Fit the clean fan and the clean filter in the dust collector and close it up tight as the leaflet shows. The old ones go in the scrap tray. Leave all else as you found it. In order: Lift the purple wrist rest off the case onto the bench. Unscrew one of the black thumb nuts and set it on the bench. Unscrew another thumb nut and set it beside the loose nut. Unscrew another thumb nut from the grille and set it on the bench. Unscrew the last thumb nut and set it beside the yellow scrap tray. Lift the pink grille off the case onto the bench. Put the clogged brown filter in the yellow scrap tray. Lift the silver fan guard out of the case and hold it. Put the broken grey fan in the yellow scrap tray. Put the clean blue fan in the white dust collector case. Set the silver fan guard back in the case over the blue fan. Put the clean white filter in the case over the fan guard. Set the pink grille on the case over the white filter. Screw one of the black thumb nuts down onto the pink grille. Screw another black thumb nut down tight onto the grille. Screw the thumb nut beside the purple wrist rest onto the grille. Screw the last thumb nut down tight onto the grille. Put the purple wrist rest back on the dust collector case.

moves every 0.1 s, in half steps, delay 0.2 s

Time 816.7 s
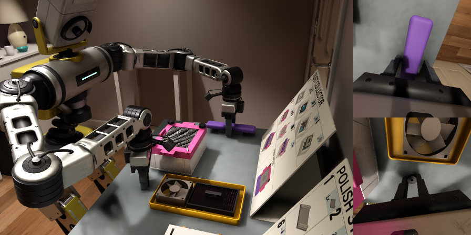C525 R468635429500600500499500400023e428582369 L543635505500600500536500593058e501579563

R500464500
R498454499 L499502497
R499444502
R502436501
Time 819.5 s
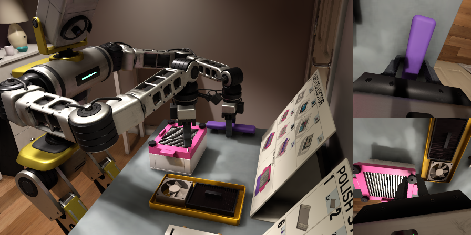C525 R501609442500600500499500400023e453566389 L543635504500600500536500593058e501579562

R498504499
R498504499
R499502502500502500500
R499502502
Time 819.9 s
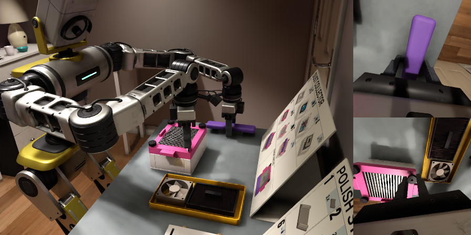C525 R500610442500600500499500400023e453566389 L543635504500600500536500593058e501579562

hold
hold
hold
R500502500
hold
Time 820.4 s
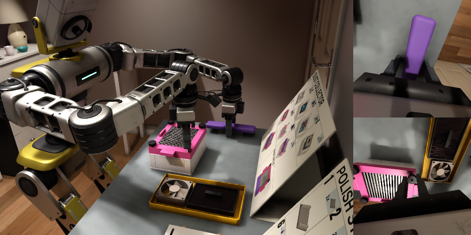C525 R500611442500600500498500400023e453567389 L543635504500600500536500593058e501579562

R503504499
hold
R500504500
R500504500
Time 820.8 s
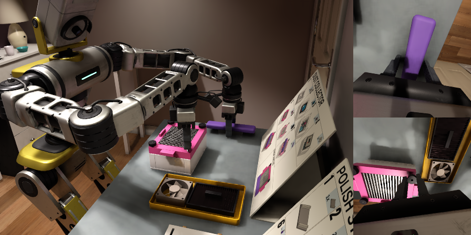C525 R500611442500600500498500400023e453567389 L543635504500600500536500593058e501579562

hold
R501502498
R500504500
R500504500
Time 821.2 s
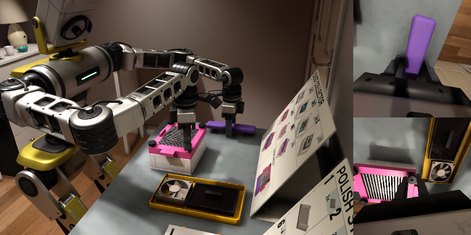C525 R500612442500600500498500400023e453567389 L543635504500600500536500593058e501579562

R500504500
R500504500
R500504500
R500504500
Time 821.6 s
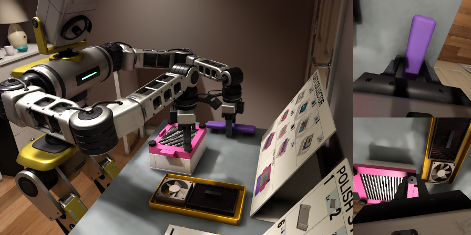C525 R500613442500600500498500400023e453567389 L543635504500600500536500593058e501579562

hold
R498504499
R498504499
R501504498
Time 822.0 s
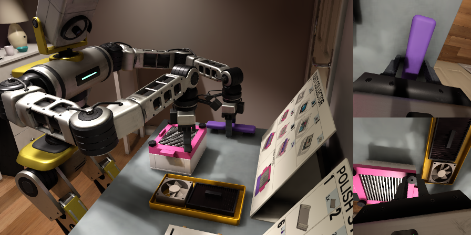C525 R500613442500600500498500400023e453568389 L543635504500600500536500593058e501579562

hold
R500500500
hold
hold
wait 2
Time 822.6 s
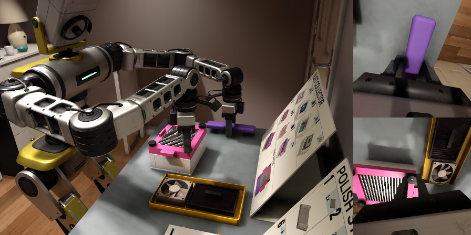C525 R500614442500600500498500400023e453568389 L543635504500600500536500593058e501579562

hold
R501500498
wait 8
R500500500
hold
hold
hold
hold
hold
hold
hold
R500500500500506500500
R500500500500518500500
R500500500500528500500
R500500500500532500500
R500500500500532500500
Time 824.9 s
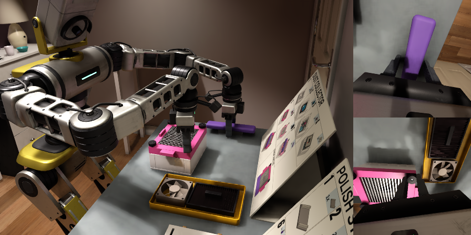C525 R500614442500600500489500401023e453568389 L543635504500600500536500593058e501579562

R500500500500530500500
R500500500500530500500
R500500500500530500500
R500500500500530500500
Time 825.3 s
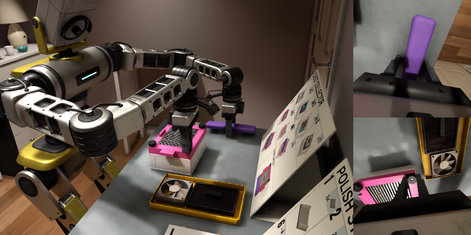C525 R500614442500600500466500406023e453568389 L543635504500600500536500593058e501579562

R500500500500530500500
R500500500500530500500
R500500500500530500500
R500500500500532500500
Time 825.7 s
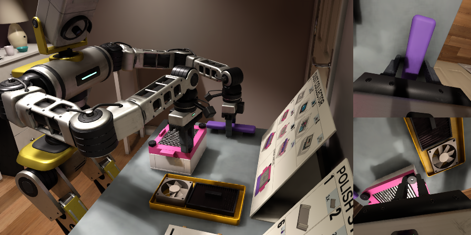C525 R500614442500600500445500416023e453569389 L543635504500600500536500593058e501579562

R500500500498532499500
R500500500498530499500
R500500500500530500500
R500500500500530500500
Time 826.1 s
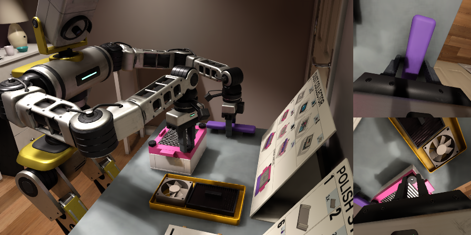C525 R500614442500600500427500432023e453569389 L543635504500600500536500593058e501579562

R500500500500530500500
R500500500500524500500
hold
hold
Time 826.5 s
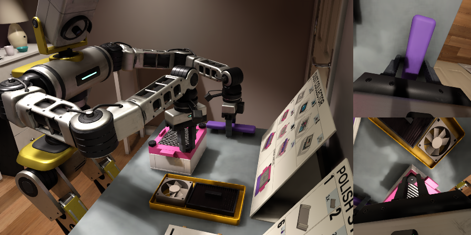C525 R500614442500600500414500449023e453569389 L543635504500600500536500593058e501579562

hold
R500500500500516500500
R500500500500546500500
R500500500500568500500
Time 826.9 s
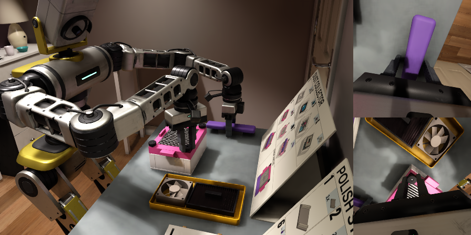C525 R500614442500600500412500453023e453569389 L543635504500600500536500593058e501579562

R500500500500576500500
R500500500500576500500
R500500500500574500500
R500500500500574500500
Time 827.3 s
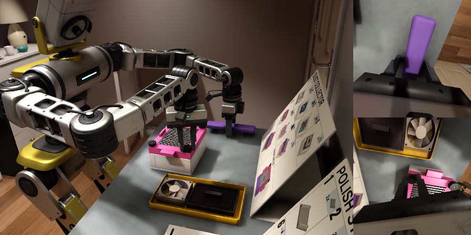C525 R500614442500600500400500494023e453569389 L543635504500600500536500593058e501579562

R500500500500576500500
R500500500500576500500
R500500500500576500500
R500500500500576500500
